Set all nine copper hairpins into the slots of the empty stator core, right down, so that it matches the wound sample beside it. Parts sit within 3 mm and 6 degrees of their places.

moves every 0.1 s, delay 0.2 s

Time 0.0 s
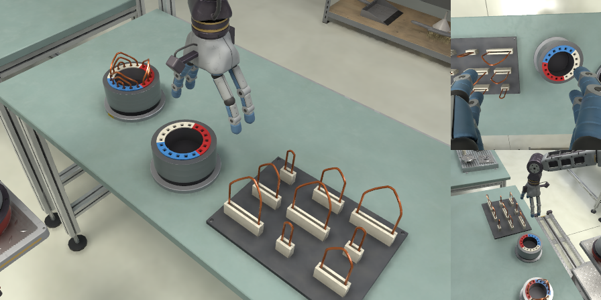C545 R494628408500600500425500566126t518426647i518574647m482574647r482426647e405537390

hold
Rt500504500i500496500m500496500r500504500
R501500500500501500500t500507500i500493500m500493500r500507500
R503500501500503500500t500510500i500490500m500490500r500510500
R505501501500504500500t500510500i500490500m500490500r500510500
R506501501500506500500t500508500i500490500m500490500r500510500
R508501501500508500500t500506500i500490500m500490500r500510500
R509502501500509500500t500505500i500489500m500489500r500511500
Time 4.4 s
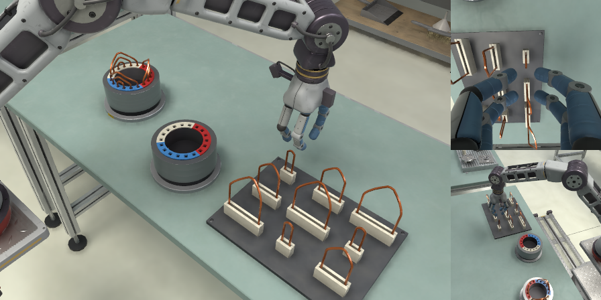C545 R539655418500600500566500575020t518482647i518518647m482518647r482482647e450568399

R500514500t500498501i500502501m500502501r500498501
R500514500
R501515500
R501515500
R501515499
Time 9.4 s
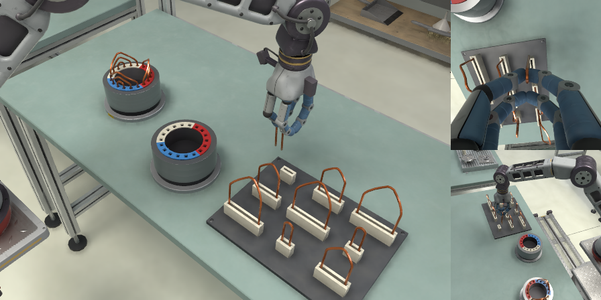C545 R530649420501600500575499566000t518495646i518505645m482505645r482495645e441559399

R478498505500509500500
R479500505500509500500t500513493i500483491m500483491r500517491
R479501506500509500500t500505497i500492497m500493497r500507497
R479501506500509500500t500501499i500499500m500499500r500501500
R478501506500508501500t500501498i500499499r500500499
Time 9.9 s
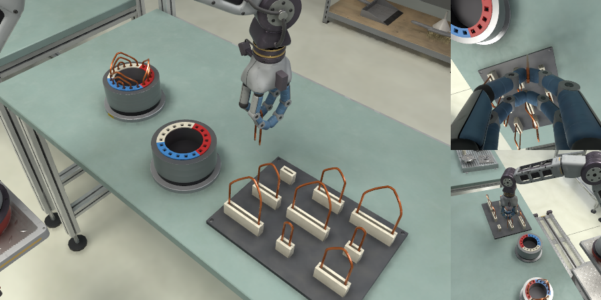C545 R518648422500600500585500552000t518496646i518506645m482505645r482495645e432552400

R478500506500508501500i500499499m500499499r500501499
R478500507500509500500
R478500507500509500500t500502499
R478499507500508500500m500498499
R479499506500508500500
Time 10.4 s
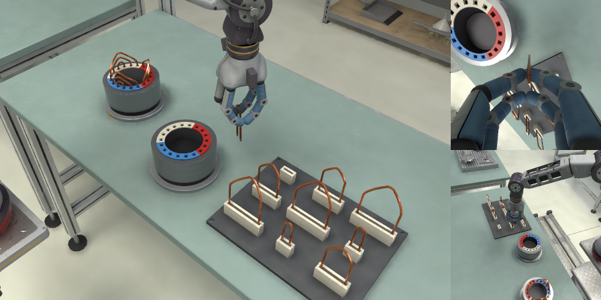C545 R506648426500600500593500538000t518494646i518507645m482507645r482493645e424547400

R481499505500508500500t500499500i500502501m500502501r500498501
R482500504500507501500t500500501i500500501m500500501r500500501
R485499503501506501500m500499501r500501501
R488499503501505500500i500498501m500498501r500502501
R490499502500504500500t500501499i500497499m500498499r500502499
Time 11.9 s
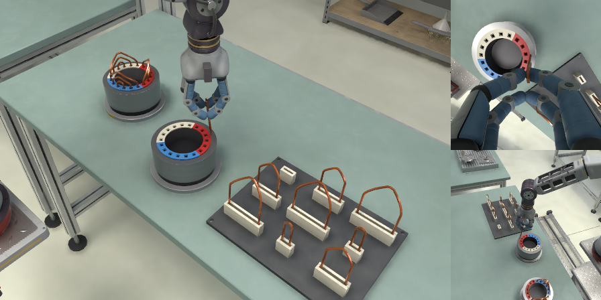C545 R490648430500600500599500516000t518493646i518507646m482506646r482493645e412540399

hold
Rt500502499
hold
hold
hold
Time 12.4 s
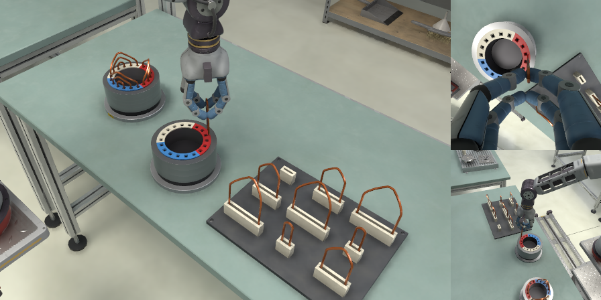C545 R490648430500600500599500517000t518493646i518507646m482506646r482493645e412540400

hold
R500501500i500497499
R500502500500501501500
R500502500t500503500
R500502500500500501500r500503499
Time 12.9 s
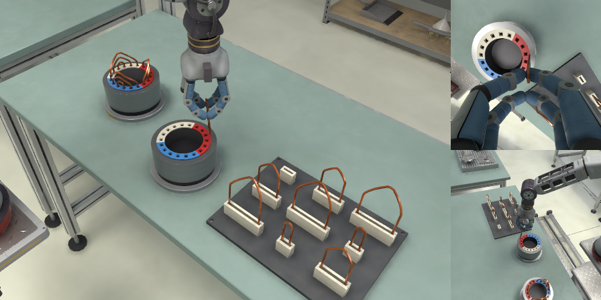C545 R490648430500600500599500517000t518493646i518507646m482506646r482493645e412540400

R499502499500499502500t500503499
R499503499
R500503500499500502500
R500504500m500497499
R500504500500500501500
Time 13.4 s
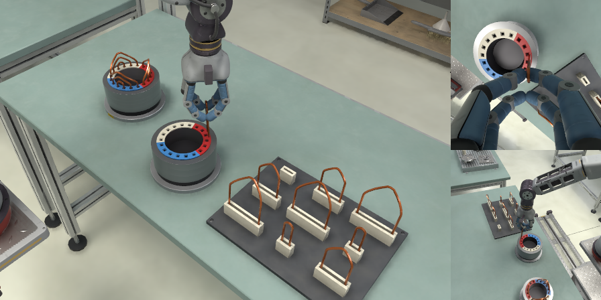C545 R489649430498600500599502516000t518494646i518507646m482506646r482493646e414541400

R499502500500500501500
R500502500500500501500
R500501500500500501500
Rr500504499
hold
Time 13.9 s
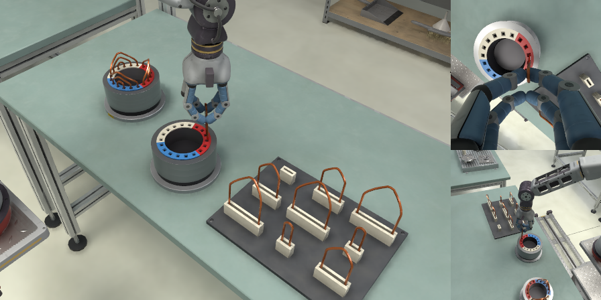C545 R489651430495600499599505516000t518494646i518507646m482506646r482493646e416542401

hold
hold
hold
hold
hold
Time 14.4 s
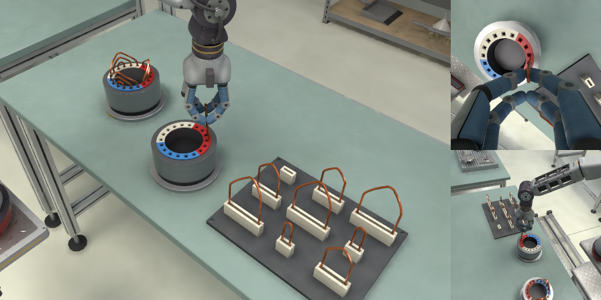C545 R489651430495600499599506516000t518494646i518507646m482506646r482493646e416542401

R499500500
hold
R499501500
R499501500
hold
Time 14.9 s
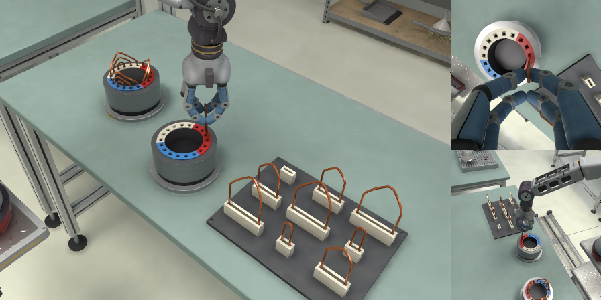C545 R489651430495600499599506516000t518494646i518507646m482506646r482493646e416542401

R499500500
hold
hold
R500501500
hold
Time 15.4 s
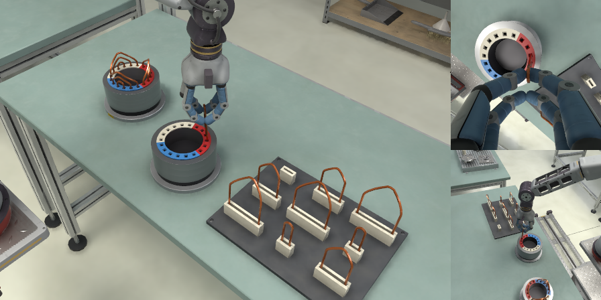C545 R489652430495600499599506516000t518494646i518507646m482506646r482493646e415542401

R500502500
R500502500
R500503500
R500503500
R500503500
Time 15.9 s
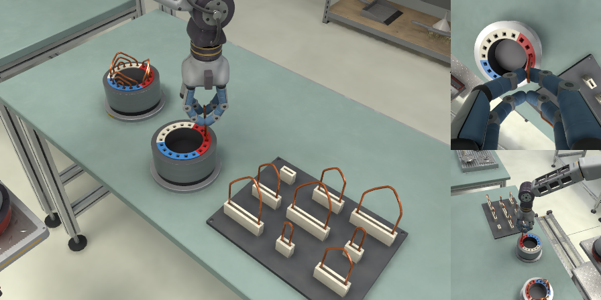C545 R489652430494600499599506516000t518494646i518507646m482506646r482493646e416542401

R500503500
hold
R500502500
hold
hold
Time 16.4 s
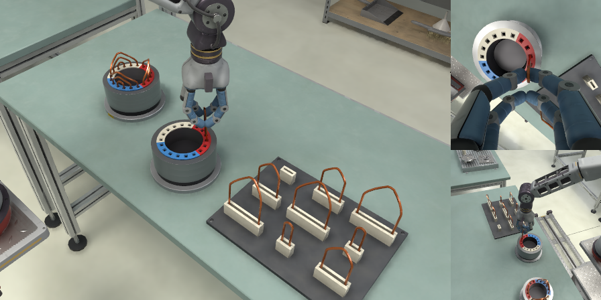C545 R489654430495600499599506516000t518494646i518507646m482506646r482493646e416543401

hold
R500501500
R500502500
R500504500m500496498
R500505500
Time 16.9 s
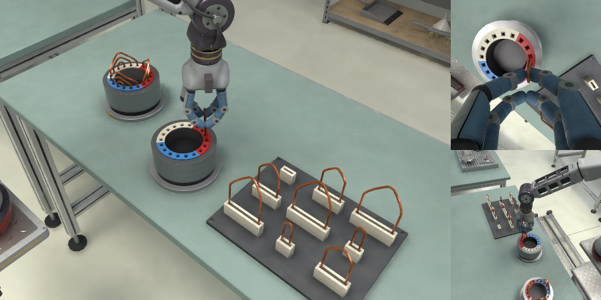C545 R489654430495600499599506516000t518494646i518507646m482506646r482493646e417543401

R500506500
R501507500
R501509500
R500510500
R500510500
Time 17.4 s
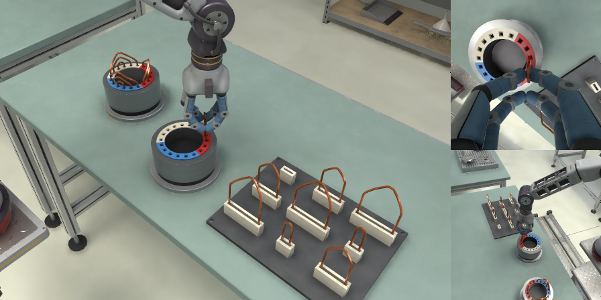C545 R489658430494600499599506516000t518494646i518507646m482506646r482493646e418543402

R500510500
R500510500
R500510500
R500510499
R500510499
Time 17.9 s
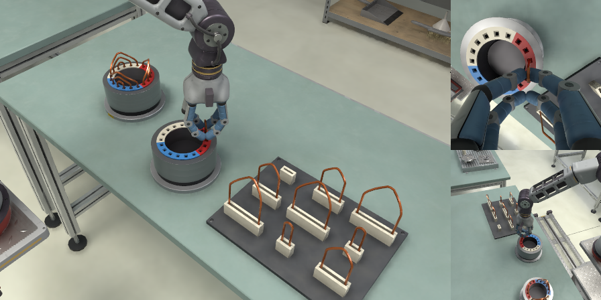C545 R489663430494600499599506516000t518494646i518507646m482506646r482493646e421545402

R500509500
R500509500m500497499
R500507500
R500505500
R500503500
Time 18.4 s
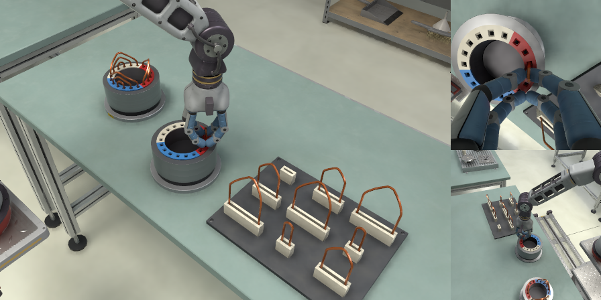C545 R489668429494600499599506516000t518494646i518507646m482506646r482493646e423547403

hold
hold
hold
Rt500501499i500498499m500498499r500502499
Rt500495500i500504500m500504500r500496500
Rt500489501i500510501m500510501r500490501
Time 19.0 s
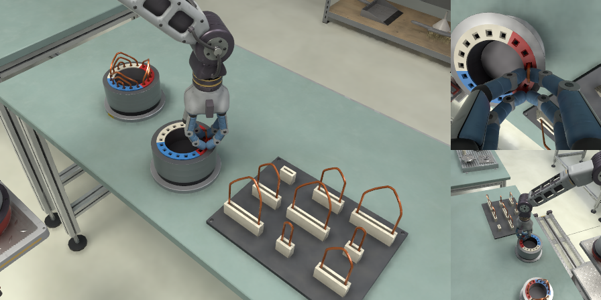C545 R489670430494600499599506516000t518494646i518507646m482507646r482493646e424547404

Rt500489501i500511501m500511501r500489501
Ri500509500
Ri500504500m500504500
hold
hold
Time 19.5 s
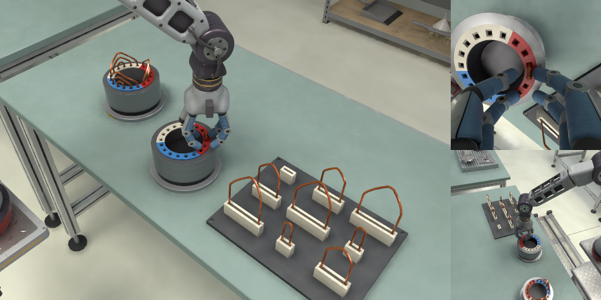C545 R489669430495600499599506516020t518482647i518518647m482517647r482483647e424547404

Rt500501500i500499500
Rr500501500
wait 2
R500498500
R500495500
R500490500m500499500
R501486500
R502483498
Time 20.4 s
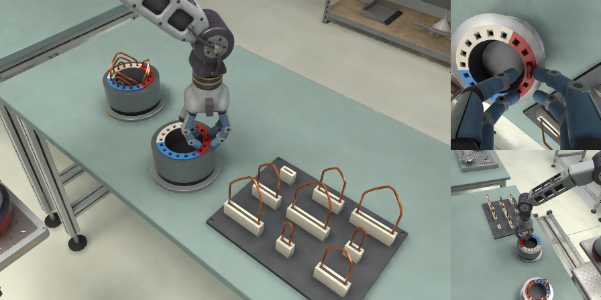C545 R489668430495600499599506516019t518483647i518518647m482518647r482483647e423547403

R503482495500499500500
R505482491500497500500
R509482488500495500500
R513483484500494500500
R516485479500493500500
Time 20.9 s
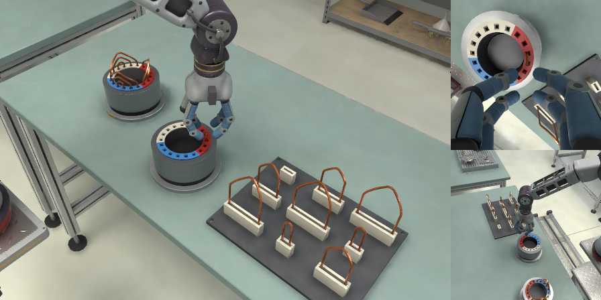C545 R491659427495600499598505519019t518483647i518518647m482517647r482483647e420544401

R520489474500491499500
R523493470500490499500
R524497467500490499500
R525499466500489499500
R524499466500489499500
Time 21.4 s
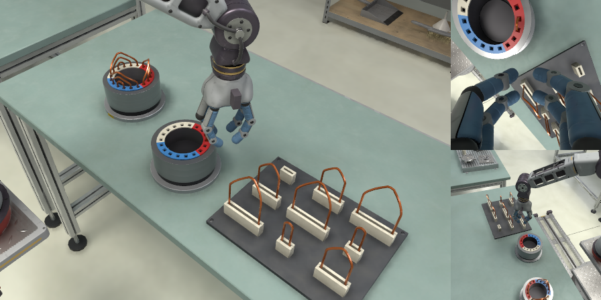C545 R500653415496600499594504533019t518483647i518518647m482517647r482483647e422545396

R524500466500489499500
R524500467500489499500
R524500468500489499500
R524500467500489499500
R524500467500489499500
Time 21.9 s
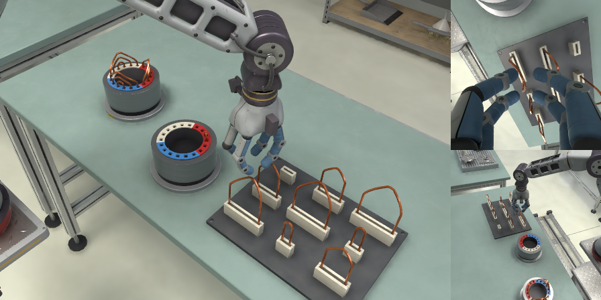C545 R515652395497600499585503553019t518483647i518518647m482517647r482483647e430549389

R524500468500490499500
R523499469500490499500
R520500472500491499500
R518501477500492499500
R514503482500493499500
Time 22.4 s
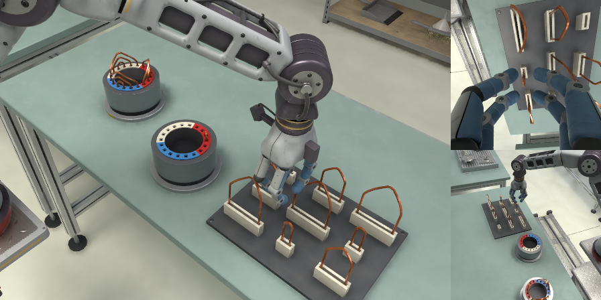C545 R527652378499600499573501569019t518483647i518518647m482517647r482483647e439555382

R511505485500495499500
R507509490500497499500
R505513494500498500500
R502516497
R500517499
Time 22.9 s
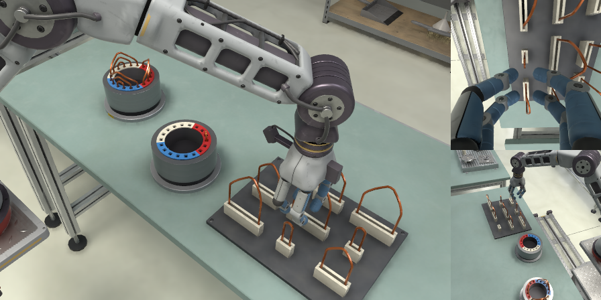C545 R534655370500600500566500575019t518483647i518518647m482517647r482483647e444561377

R500518500
R501519500
R501518500
R500514500
R500510500
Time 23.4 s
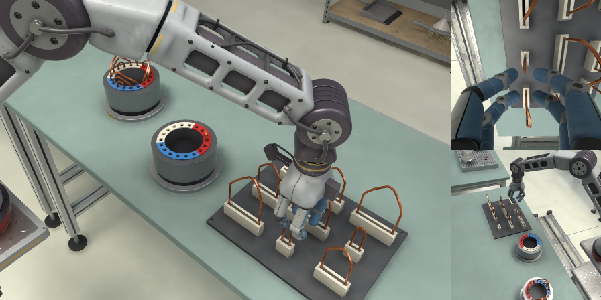C545 R534665370500600500565500576019t518483647i518518647m482517647r482483647e448564377

R500506500
R499503500
hold
R500500500
hold
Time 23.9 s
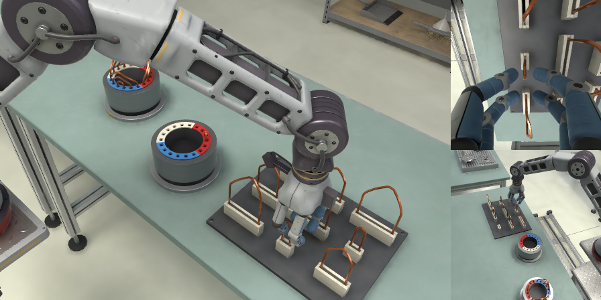C545 R534669370500600500565500576019t518483647i518518647m482517647r482483647e449566377

Rt500502500i500498500m500498500r500502500
Rt500505500i500495500m500495500r500505500
R499500499t500505500i500495500m500495500r500505500
Rt500505500i500495500m500495500r500506500
R499501499t500505500i500494500m500495500r500506500
Rt500505500i500495500m500495500r500506500
R500500500t500505500i500494500m500495500r500506500
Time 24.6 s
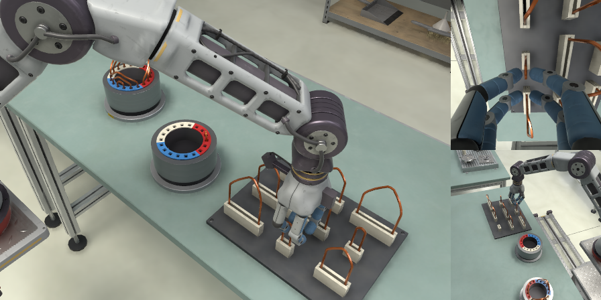C545 R534669369500600500565500576007t518489647i518512647m482512647r482489647e449565377

Rt500501500i500499500m500495500
Rt500506497i500490495m500492496r500509496
Rt500512493i500481489m500483490r500517490
Rt500517491i500475486m500477486r500523486
Ri500477487m500478487
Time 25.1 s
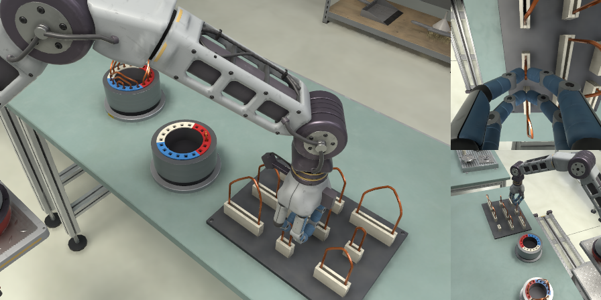C545 R534669369500600500565500576000t518492647i518508647m482506646r482495647e449565377

R500499500i500479488
R500497500r500522487
R500494501
R500492501i500480489m500478488
R499491500t500515492
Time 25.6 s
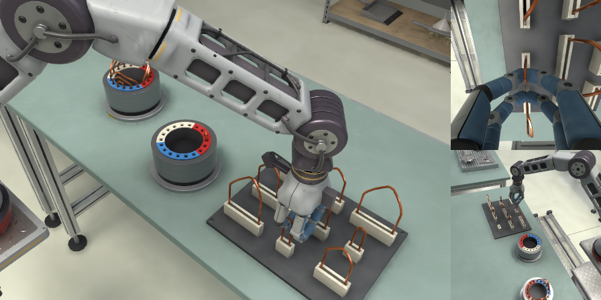C545 R534668369500600500565500576000t518495645i518504644m482506645r482496646e449565377

R499491500
R500492500
R501495500
R500497499
hold
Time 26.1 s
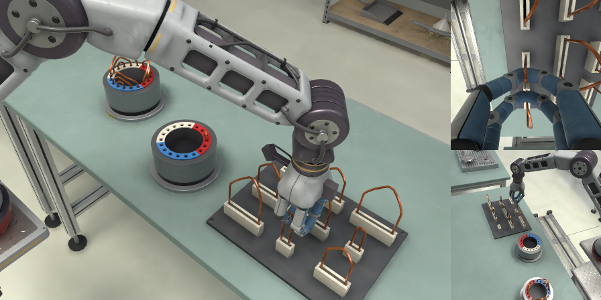C545 R534664370500600500565500576000t518495646i518505645m482506645r482496646e447564377

hold
hold
Rt500501499i500500499m500499499r500500499
hold
hold
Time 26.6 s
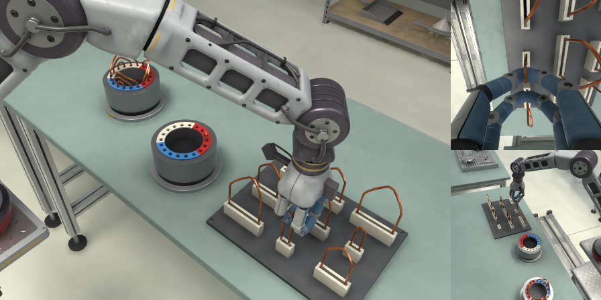C545 R534663369500600500565500576000t518494646i518505645m482506646r482495646e447563377

Ri500499500
hold
hold
hold
hold
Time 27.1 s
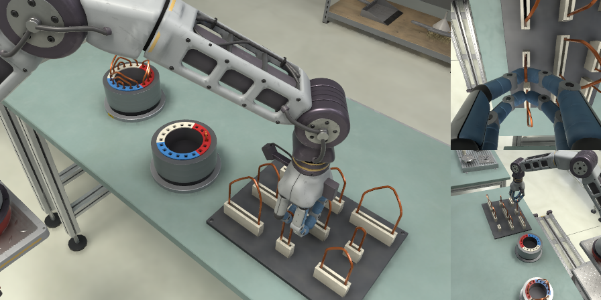C545 R534663369500600500565500576000t518495645i518506645m482507645r482493646e447563377

hold
Rt500502500i500498499
Rt500502499i500498498
R500498500t500503499i500497498
R500495500i500497498
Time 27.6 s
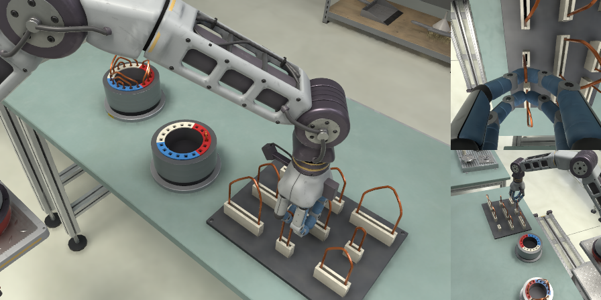C545 R534663369500600500565500576000t518495645i518505645m482507645r482493646e447563377

R500491500t500502499
R500488500t500501500i500498500
R500484499i500498500
R500481499i500498500
R500479500t500501499
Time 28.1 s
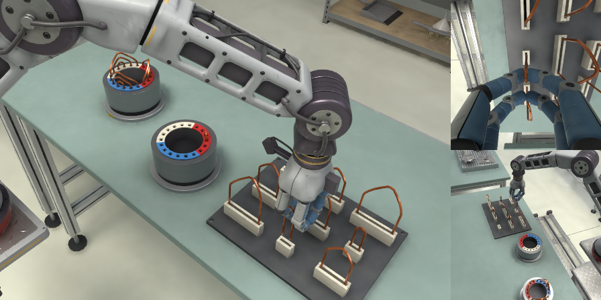C545 R534659369500600500565500576000t518495646i518506645m482507645r482493646e446562377

R500478501
R500478500t500501498i500498499
R499479500i500498498
R499480501
R499480503500499500500t500501500i500498499
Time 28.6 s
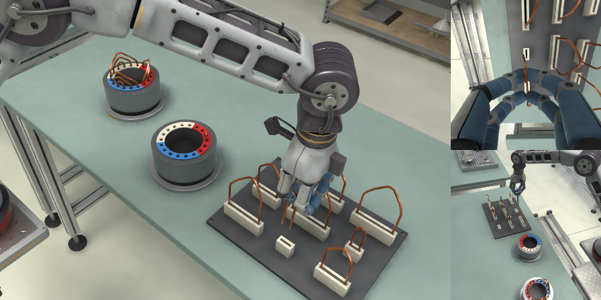C545 R534647369500600500565500576000t518495645i518505645m482507645r482493646e443559377

R498481505500497500500i500499500
R496483507500496500500i500499500
R494486509500496500500
R492490510500495500500
R491494512500494500500
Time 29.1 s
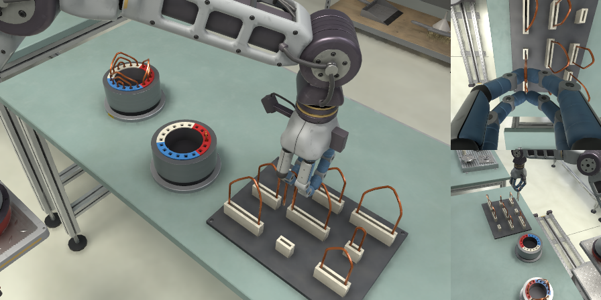C545 R532637372500600500562500578000t518494645i518506645m482507645r482493646e440556378

R490496514500493500500
R488498516500491500500
R486499518501490500500
R484499520501490501500
R484500521500489501500
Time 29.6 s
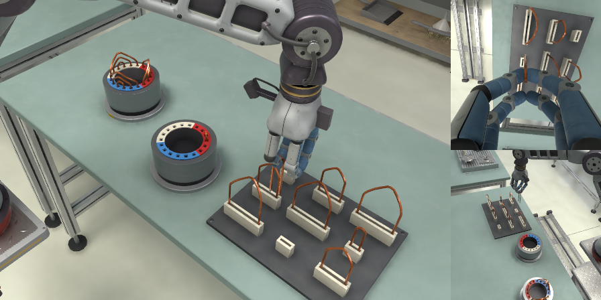C545 R526635379501600500551500586000t518494645i518506645m482507645r482493646e434552381

R483500522500488500500t500501500
R482500523500488500500t500502500i500497500
R482500524500488500500t500503500i500496499
R482501525500487500500t500503499
R482500523500487500500i500496498
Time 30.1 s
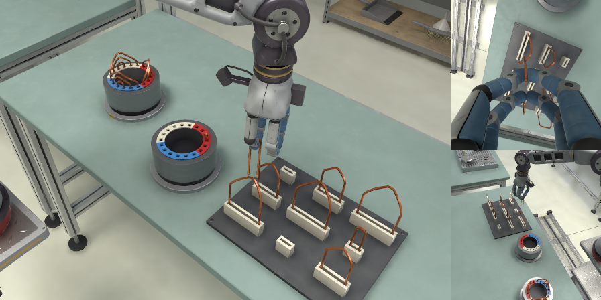C545 R517635391500600500531500595000t518495645i518505645m482507645r482493646e427547386

R482500523500488500500t500501499
R481500524500488501500t500500499i500498498
R480500525500487501500t500499499
R480500525501487500500t500498499i500500498
R480499524501487500500t500501500i500499500
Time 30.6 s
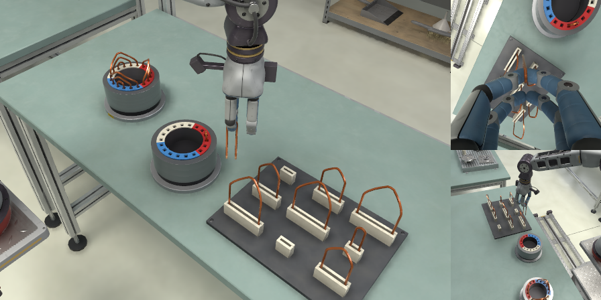C545 R507635404500600499508501600000t518496645i518504644m482507645r482493646e419542390

R481499523500488500500i500500501
R481500524500488500500
R481500524500487500500i500499500
R481499524500487501500t500502499i500498499
R480499524500488501500
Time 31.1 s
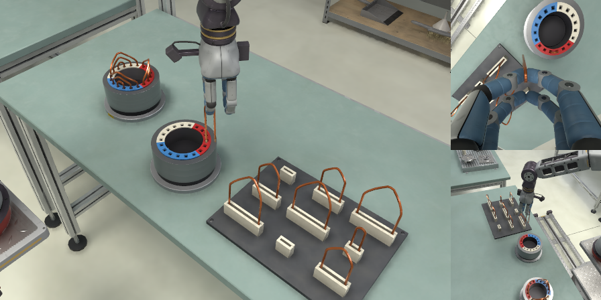C545 R496635417501600500484500599000t518495645i518505645m482507645r482493646e411539393

R480500524500488500500
R480501523501487500500t500502499i500497499
R482501522501487500500i500497498
R483502522500489500500
R484503521500490500500t500501500i500497498
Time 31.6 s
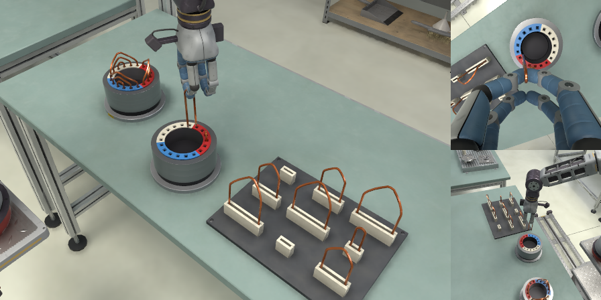C545 R485635429500600500461500592000t518496645i518504644m482507645r482493646e404537396

R485506519500490501500t500501500
R486508516500491501500t500501500i500498500
R487510515500492500500i500499500
R489511513501493500500
R491512511501495500500t500501499
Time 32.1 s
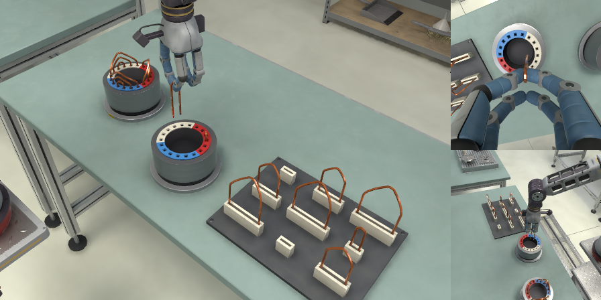C545 R477638440500600500445500583000t518494646i518505644m482507645r482493646e401536399

R492512509500496500500
R493512507500496500500
R496512505500497500500i500498499
R497512503t500502499
R499511502500499500500
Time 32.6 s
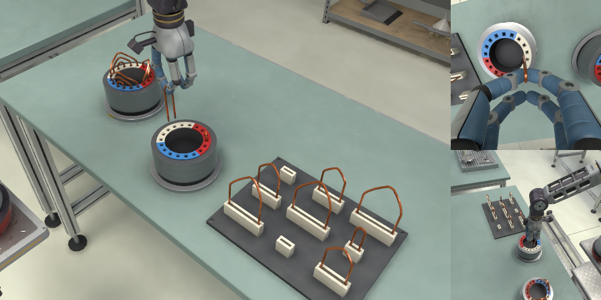C545 R472645445500600500437500578000t518495645i518505645m482507645r482493646e401537402

R500509500t500501500
R500507500i500499500
R500504500
R500502500
hold
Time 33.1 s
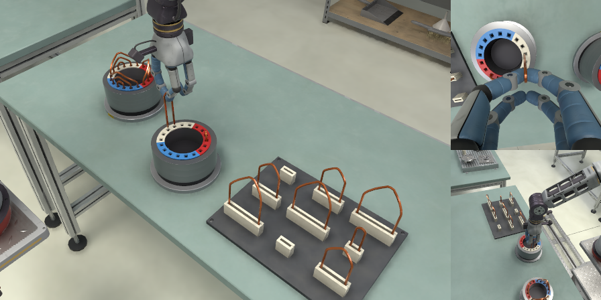C545 R472650445500600500436500577000t518495645i518505645m482507645r482493646e403537403

hold
Rt500501499i500498499
R499500500
R499501501
R499502502
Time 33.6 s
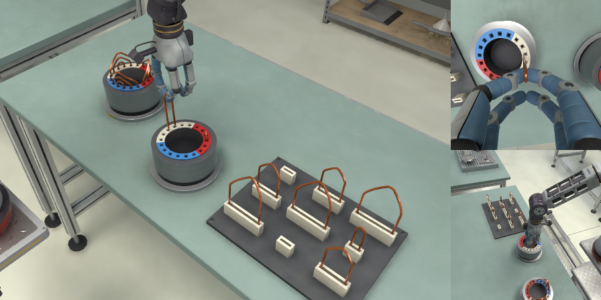C545 R472650445500600500436500577000t518495645i518505645m482507645r482493646e403538403

R499503502
R499502501t500501500i500499500
R499501501
hold
R500501500i500498499
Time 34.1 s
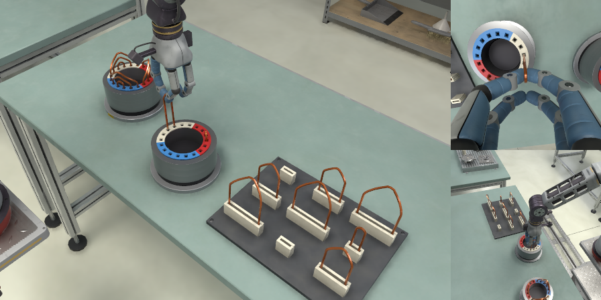C545 R471651446500600500437500577000t518495645i518505645m482507645r482493646e403538404

R500502500t500502499
R500503500i500498498
R500503500t500501499i500499499
R500503500
R500503500
